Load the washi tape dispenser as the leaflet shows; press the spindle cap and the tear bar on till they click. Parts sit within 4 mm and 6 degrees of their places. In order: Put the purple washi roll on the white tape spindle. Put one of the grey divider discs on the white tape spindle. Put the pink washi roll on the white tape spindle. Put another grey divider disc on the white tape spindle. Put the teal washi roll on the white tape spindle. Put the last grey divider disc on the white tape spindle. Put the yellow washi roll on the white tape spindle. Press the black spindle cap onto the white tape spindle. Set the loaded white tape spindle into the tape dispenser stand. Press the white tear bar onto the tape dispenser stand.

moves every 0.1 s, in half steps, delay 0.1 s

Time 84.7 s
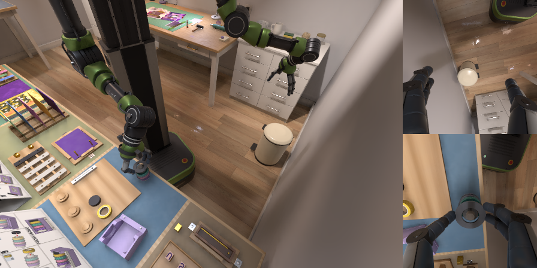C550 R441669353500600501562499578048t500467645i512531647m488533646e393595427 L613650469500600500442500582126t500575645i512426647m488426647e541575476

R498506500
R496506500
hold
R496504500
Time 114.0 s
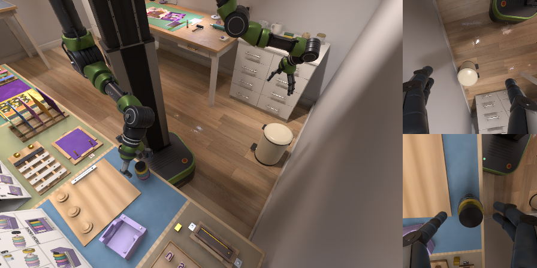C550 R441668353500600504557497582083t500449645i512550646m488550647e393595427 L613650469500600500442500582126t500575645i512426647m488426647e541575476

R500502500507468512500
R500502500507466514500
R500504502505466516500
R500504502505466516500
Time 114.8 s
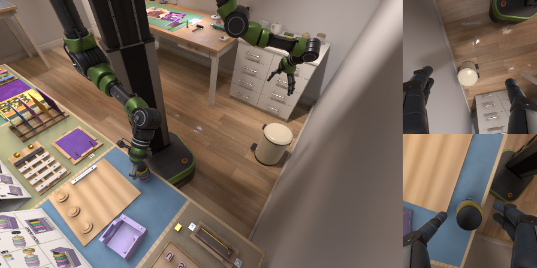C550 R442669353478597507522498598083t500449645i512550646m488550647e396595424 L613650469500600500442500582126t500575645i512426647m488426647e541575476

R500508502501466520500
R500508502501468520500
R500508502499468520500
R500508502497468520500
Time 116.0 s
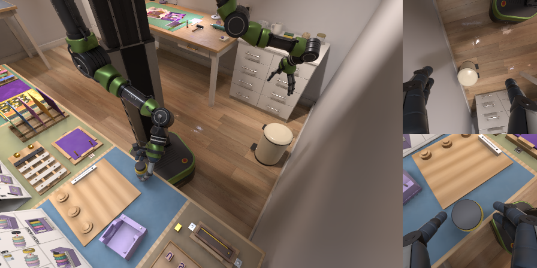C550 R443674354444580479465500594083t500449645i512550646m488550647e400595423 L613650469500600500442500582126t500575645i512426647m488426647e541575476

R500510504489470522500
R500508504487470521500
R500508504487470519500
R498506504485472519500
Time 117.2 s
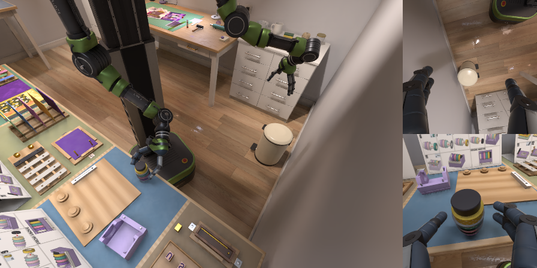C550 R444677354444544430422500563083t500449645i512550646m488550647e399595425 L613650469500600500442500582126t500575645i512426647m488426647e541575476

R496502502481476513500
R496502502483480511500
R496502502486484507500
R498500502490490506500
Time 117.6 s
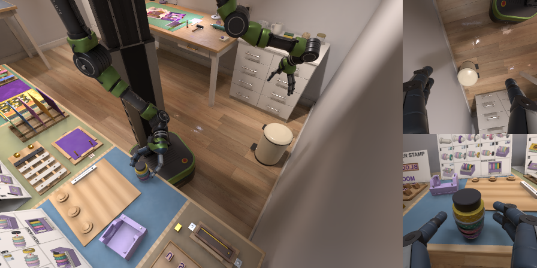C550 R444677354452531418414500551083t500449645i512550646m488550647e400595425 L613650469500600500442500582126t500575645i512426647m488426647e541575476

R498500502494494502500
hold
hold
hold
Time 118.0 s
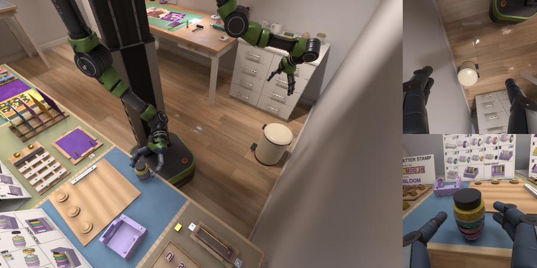C550 R444677354454527415412501548083t500449645i512550646m488550647e401595424 L613650469500600500442500582126t500575645i512426647m488426647e541575475

Rt500505500i500494500m500495500
Rt500512500i500487500m500488500
Rt500512500i500487500
Rt500512500i500488500m500488500
Rt500512500i500488500m500488500
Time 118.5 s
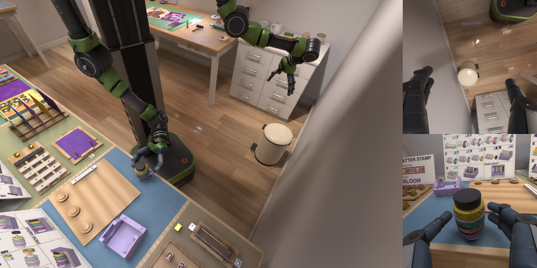C550 R444677354454528415412501548061t500460645i512538646m488539647e401595424 L613650469500600500442500582126t500575645i512426647m488426647e541575475

Rt500512500i500488500m500488500
Rt500508500i500493500m500492500
Rt500501499i500499499m500500499
Rt500504498i500497499m500499499
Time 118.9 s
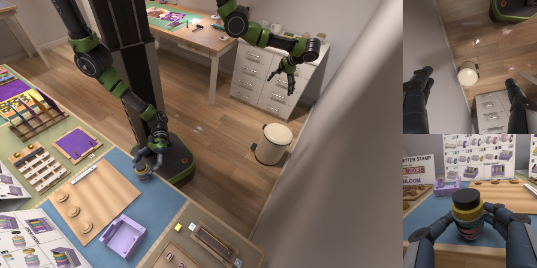C550 R444677355454528415412501548045t500468646i512531647m488530647e401595424 L613650469500600500442500582126t500575645i512426647m488426647e541575475

Rt500506498i500495499m500497499
Rm500496499
Rt500508499i500492499m500494499
hold
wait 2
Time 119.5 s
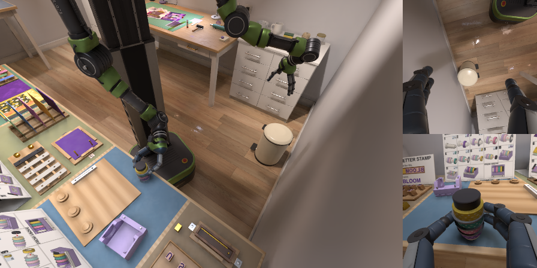C550 R444677354454528415412501548045t500469645i512531647m488531646e401595424 L613650469500600500442500582126t500575645i512426647m488426647e541575475

Rt500513497i500488497m500490498
Rt500521493i500482495m500484496
Rm500484496
Rt500521493i500481495m500483496
Rt500520494
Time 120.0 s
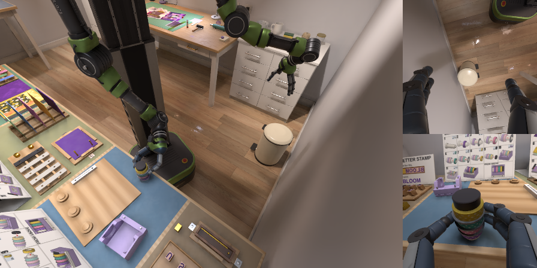C550 R444677354454528415412501548043t500471644i512531646m488530646e401595424 L613650469500600500442500582126t500575645i512426647m488426647e541575476

hold
R496498500t500519494m500485496
hold
Ri500482496m500486496
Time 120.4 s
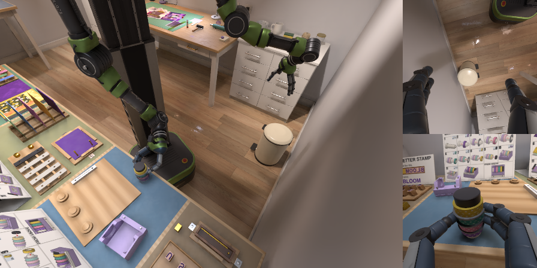C550 R444677354454527415412501548035t500475643i512529646m488525646e401595424 L613650469500600500442500582126t500575645i512426647m488426647e541575476

Rt500510498i500489498m500491498
Rt500485507i500509504m500510504
hold
R500498506
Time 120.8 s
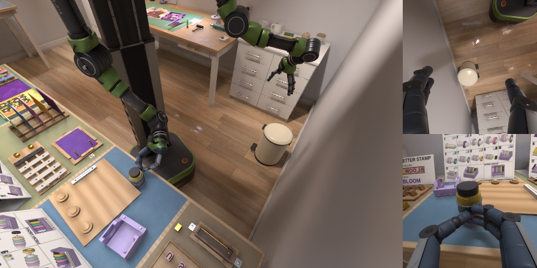C550 R444677354454528415412501548005t500490640i512513643m488512643e401595424 L613650469500600500442500582126t500575645i512426647m488426647e541575475

R498498500m500504501
hold
R496500498
hold
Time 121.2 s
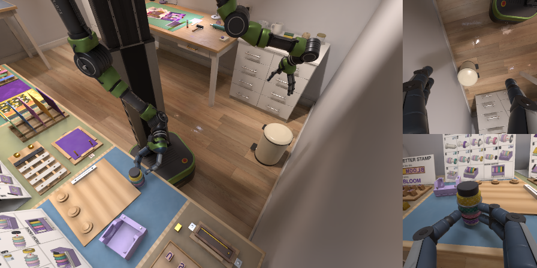C550 R444677354454528415412501548029t500476645i512523646m488523646e401595425 L613650469500600500442500582126t500575645i512426647m488426647e541575475

hold
R500496504m500501500
R502494508
R504490510504504498500
R504488510508508494500
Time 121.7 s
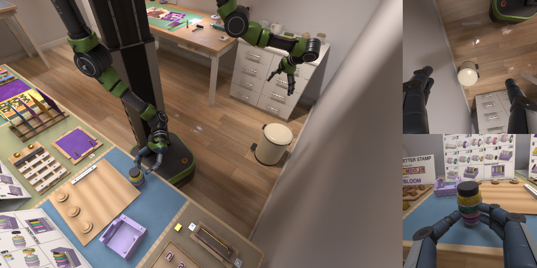C550 R444676355454528415412501548030t500476645i512523646m488523646e401595425 L613650469500600500442500582126t500575645i512426647m488426647e541575475

R504486510514514491500
R502484508521520487500
R502482504523522485500
R500480502523524483500
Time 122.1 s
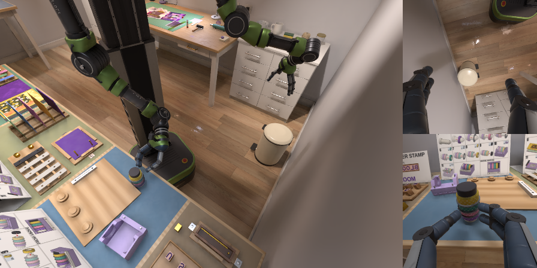C550 R445674357450536421416501554030t500476645i512523646m488523646e397595426 L613650469500600500442500582126t500575645i512426647m488426647e541575475

R500480498523524483500
R498480498523526481500
R498480496521526481500
R498480498521526481500
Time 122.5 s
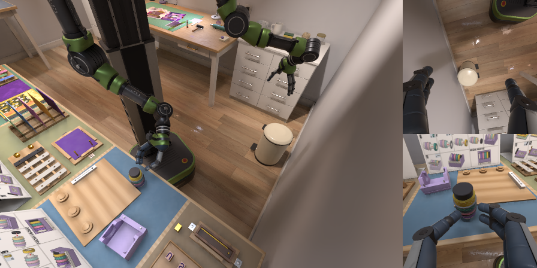C550 R445672357444552436425501566030t500476645i512523646m488523646e394595426 L613650469500600500442500582126t500575645i512426647m488426647e541575475

R498478498519526479500
R498478498517526479500
R498478498517526479500
R496478498517526479500
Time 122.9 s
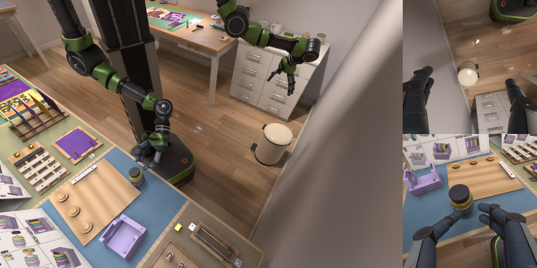C550 R445668357442566452437501577030t500476645i512523646m488523646e393595427 L613650469500600500442500582126t500575645i512426647m488426647e541575475

R496478496515526477500
R494478496513526477500
R494478496513526477500
R496478496513526477500
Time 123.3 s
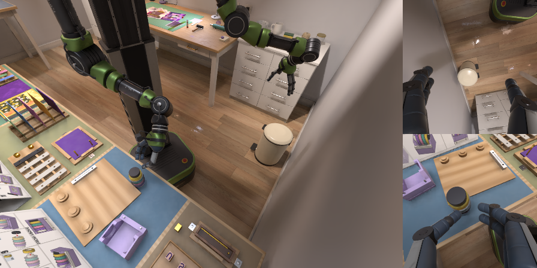C550 R445665356446578468450501587030t500476645i512523646m488523646e393595427 L613650469500600500442500582126t500575645i512426647m488426647e541575476

R496480494511528476500
R494482492509528476500
R492482490507528476500
R489484487507528476500
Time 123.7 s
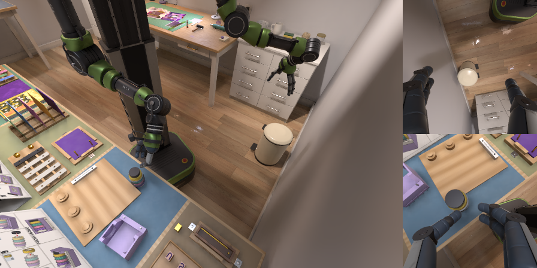C550 R445662356454587483465500594030t500476645i512523646m488523646e393595427 L613650469500600500442500582126t500575645i512426647m488426647e541575476

R487486485507528476500
R487490483505528474500
R487494483503530474500
R485496481503530476500
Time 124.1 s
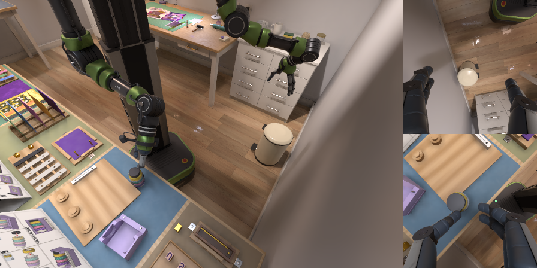C550 R443660353465594493482500598030t500476645i512523646m488523646e392595428 L613650469500600500442500582126t500575645i512426647m488426647e541575476

R485498481501530476500
R485498481501530476500
R485500481499530478500
R485500481499530478500
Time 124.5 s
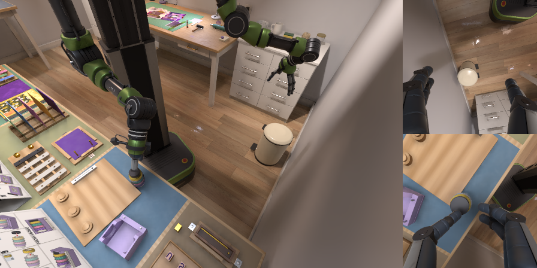C550 R441660350479598500500500600030t500476645i512523646m488523646e392595429 L613650469500600500442500582126t500575645i512426647m488426647e541575476

R485500483497530478500
R485500485497528480500
R487502485497526482500
R489502487497522486500
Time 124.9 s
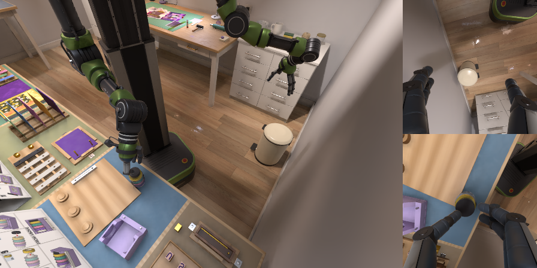C550 R439660347493600501519500598030t500476645i512523646m488523646e391595430 L613650469500600500442500582126t500575645i512426647m488426647e541575476

R490502490496514490500
R492500492
R492500494
R494500498500502500500
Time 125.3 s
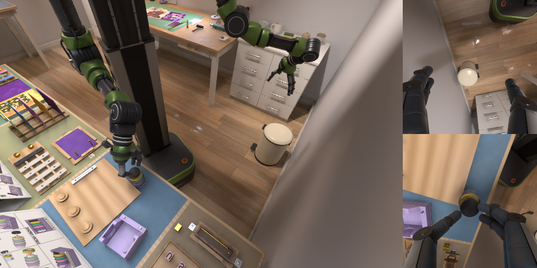C550 R438660345500600500528500596030t500476645i512523646m488523646e391595431 L613650469500600500442500582126t500575645i512426647m488426647e541575476

R496500500
hold
hold
Rt500497501i500503501m500503501
Rt500485504i500515504m500515504
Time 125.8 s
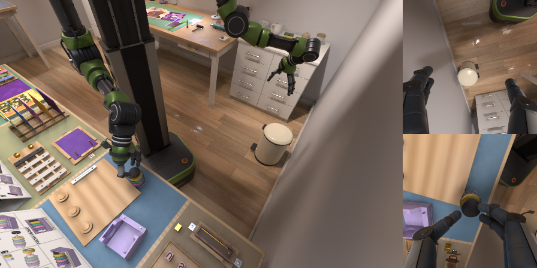C550 R438660345500600500529500596030t500476645i512523646m488523646e391595430 L613650469500600500442500582126t500575645i512426647m488426647e541575476

Rt500470504i500533504m500531504
Rt500461501i500539501m500542500
Rt500465497i500535497m500532497
Rt500477495i500522495m500522495
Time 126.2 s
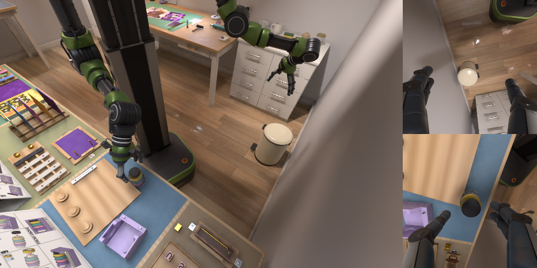C550 R438660345500600500529500596087t500448650i512552651m488552651e391595430 L613650469500600500442500582126t500575645i512426647m488426647e541575476

Ri500511497m500510497
hold
hold
Rt500505500i500495500m500495500
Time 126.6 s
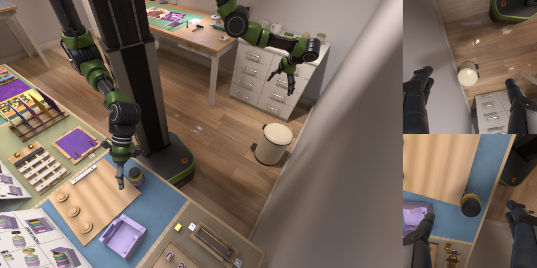C550 R438660345500600500529500596126t500425645i512574647m488574647e391595430 L613650469500600500442500582126t500575645i512426647m488426647e541575476

Rm500495500
Rt500505500m500496500
Rt500505500i500496500m500496500
Rt500505500i500496500m500496500
Rt500505500i500496500m500496500
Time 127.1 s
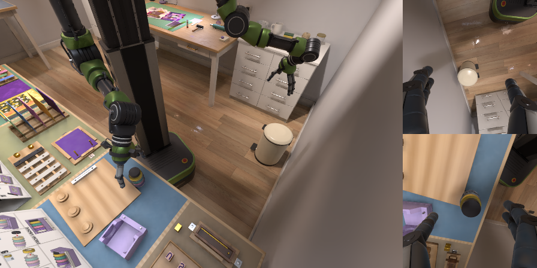C550 R438660345500600500529500596116t500433646i512567647m488566647e391595430 L613650469500600500442500582126t500575645i512426647m488426647e541575476

Rt500505500i500496500m500496500
Rt500505500i500496500m500496500
Rt500505500i500496500
Rt500505500i500496500m500497500
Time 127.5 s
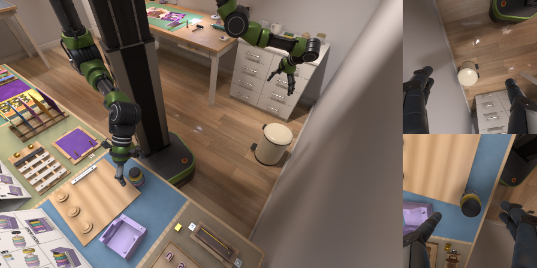C550 R438660345500600500529500596105t500439646i512562647m488561647e391595430 L613650469500600500442500582126t500575645i512426647m488426647e541575476

Rt500505500i500496500m500497500
Rt500505500i500496500m500496500
Rt500505500i500496500
Rt500505500i500496500m500496500
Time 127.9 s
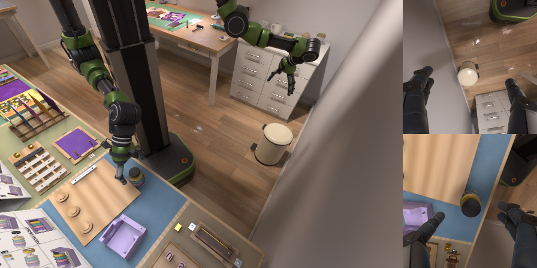C550 R438660345500600500529500596095t500445646i512557647m488558647e391595430 L613650469500600500442500582126t500575645i512426647m488426647e541575476

Rt500505500i500496500m500496500
Rt500505500i500496500
Rt500505500i500496500m500496500
Rt500505500i500496500m500496500
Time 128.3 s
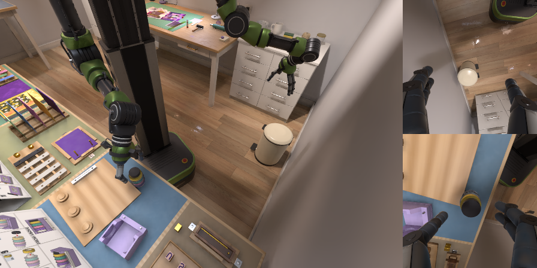C550 R438660345500600500529500596084t500451646i512552647m488554647e391595430 L613650469500600500442500582126t500575645i512426647m488426647e541575476

Rt500505500i500496500m500496500
Rt500505500i500496500m500496500
Rt500505500i500496500m500496500
Rt500505500i500496500m500496500
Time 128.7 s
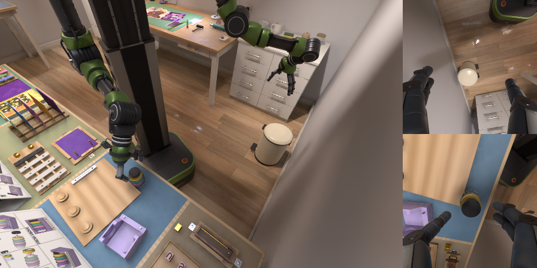C550 R438660345500600500529500596074t500457646i512548647m488549647e391595430 L613650469500600500442500582126t500575645i512426647m488426647e541575476

Rt500505500i500496500m500496500
Rt500505500i500496500m500496500
Rt500505500i500495500m500496500
Rt500505500i500495500m500495500
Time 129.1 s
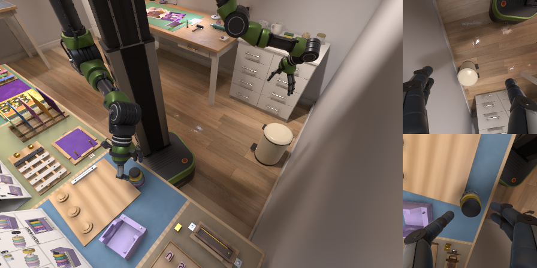C550 R438660345500600500529500596063t500463646i512543647m488544647e391595430 L613650469500600500442500582126t500575645i512426647m488426647e541575476

Rt500505500i500495500m500495500
Rt500505500i500495500m500495500
Rt500505500i500495500m500495500
Rt500505500i500495500m500495500
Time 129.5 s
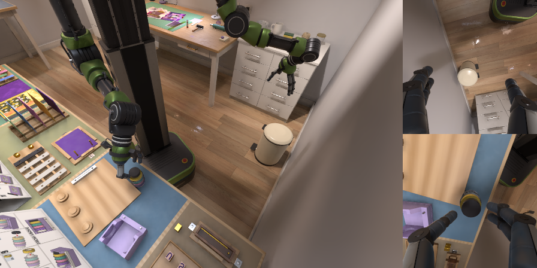C550 R438660345500600500529500596052t500469646i512537647m488539647e391595430 L613650469500600500442500582126t500575645i512426647m488426647e541575476

Rt500505500i500495500m500495500
Rt500505500i500495500m500495500
Rt500505500i500494500m500495500
Rt500505500i500494500m500494500
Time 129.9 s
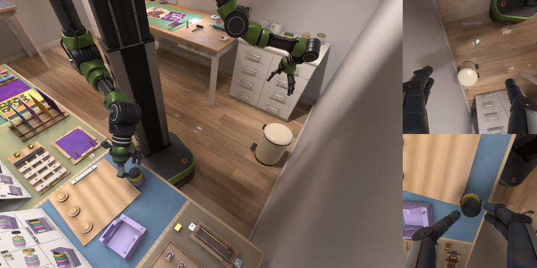C550 R438660345500600500529500596040t500475646i512532647m488533647e391595430 L613650469500600500442500582126t500575645i512426647m488426647e541575476

Rt500505500i500494500m500494500
Rt500505500i500494500m500494500
Rt500505500i500494500m500494500
Rt500505500i500494500m500494500
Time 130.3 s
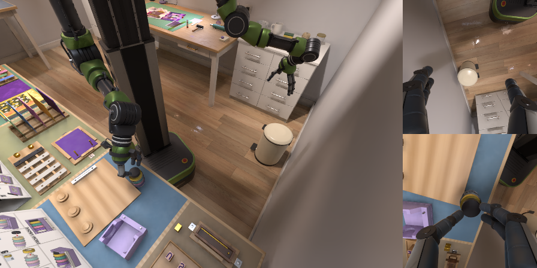C550 R438660345500600500529500596027t500481646i512525647m488527647e391595430 L613650469500600500442500582126t500575645i512426647m488426647e541575476

Rt500505500i500494500m500494500
Rt500505500i500494500m500494500
Rt500505500i500494500m500494500
Rt500505500i500494500m500494500
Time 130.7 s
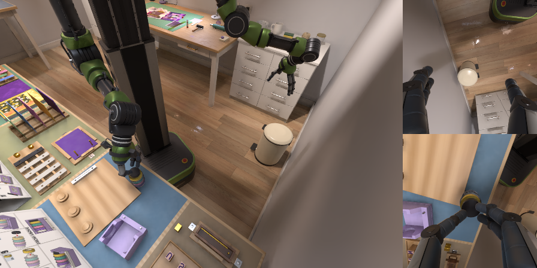C550 R438660345500600500529500596014t500487646i512518647m488520647e391595430 L613650469500600500442500582126t500575645i512426647m488426647e541575476

Rt500505500i500494500m500494500
Rt500505500i500494500m500494500
Rt500504500i500494500m500494500
Ri500494500m500494500
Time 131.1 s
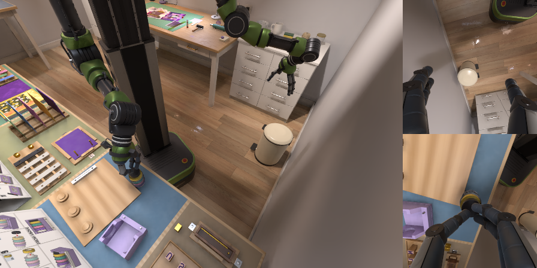C550 R438660345500600500529500596001t500493646i512511647m488513647e391595430 L613650469500600500442500582126t500575645i512426647m488426647e541575476

Ri500494500m500494500
Ri500498499m500498499
Rt500506498i500495498m500495498
R498502500t500510495i500492496m500492496
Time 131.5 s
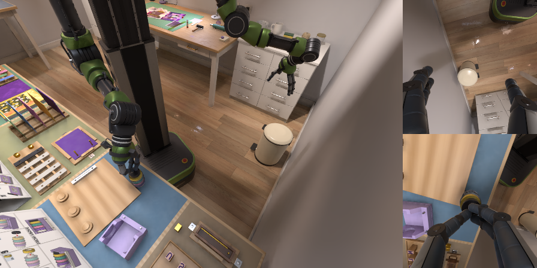C550 R438660345500600500529500596000t500495646i512506647m488507647e391595430 L613650469500600500442500582126t500575645i512426647m488426647e541575476

Rt500517490i500486493m500486494
R498502500t500514492i500488494m500489495
R498502500t500516490i500486493m500488494
Rt500516490i500486493m500488493
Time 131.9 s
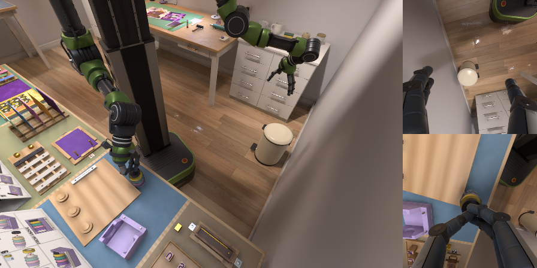C550 R438661345500600500529500596000t500499644i512504646m488504645e391595430 L613650469500600500442500582126t500575645i512426647m488426647e541575476

R496502502
R496502502m500488494
R496504502
hold
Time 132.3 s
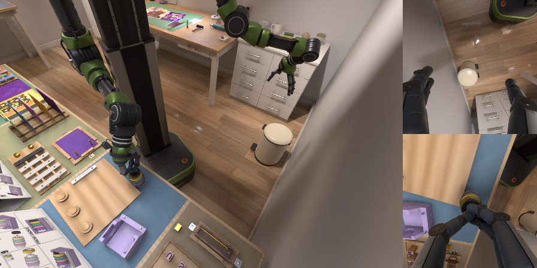C550 R438661345500600500529500596000t500500643i512503645m488503645e391595430 L613650469500600500442500582126t500575645i512426647m488426647e541575476

R498502500
hold
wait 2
R498502500
R498508502
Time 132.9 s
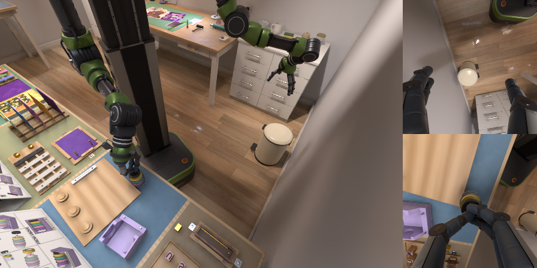C550 R438662345500600500529500596000t500500643i512503645m488503645e391595430 L613650469500600500442500582126t500575645i512426647m488426647e541575476

R498512502
R498514502
R498516502
R498516502
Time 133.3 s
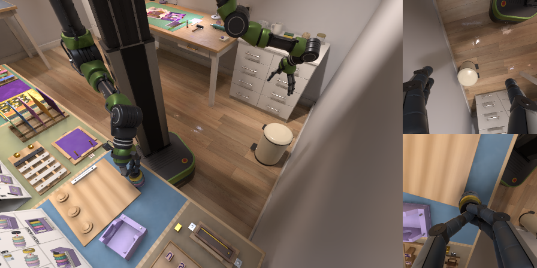C550 R438664345500600500529500596000t500500643i512503645m488503645e391595430 L613650469500600500442500582126t500575645i512426647m488426647e541575476

R496518502t500515491
R496514500
R496512500
hold
hold
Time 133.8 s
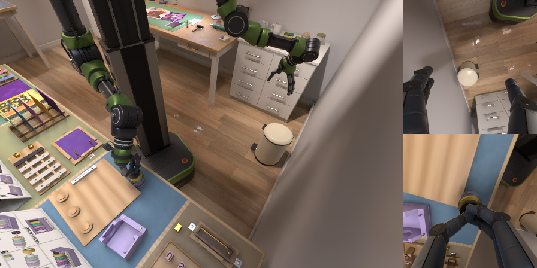C550 R438664345500600500529500596000t500500643i512502644m488503644e392595430 L613650470500600500442500582126t500575645i512426647m488426647e542574475

hold
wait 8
R496502500
R496502502
R496498502
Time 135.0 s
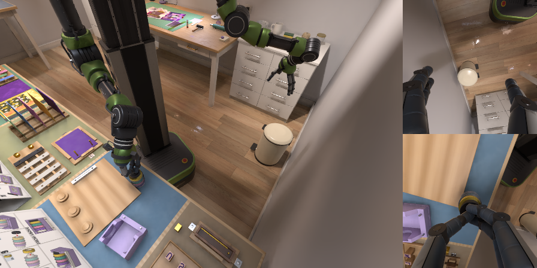C550 R438664345500600500529500596000t500500643i512502645m488503645e392595430 L613650469500600500442500582126t500575645i512426647m488426647e542575475

R498492502
R498488502
R496486502
R496490502
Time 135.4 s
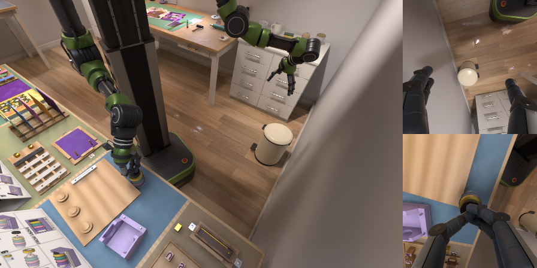C550 R438663345500600500529500596000t500500643i512503645m488503645e391595430 L613650469500600500442500582126t500575645i512426647m488426647e541575475

hold
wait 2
R498498500500498500500t500510494i500492495m500493496
R498498502500494502500t500487502i500513502m500514502
R500498502502490506500t500463504i500531503m500531503
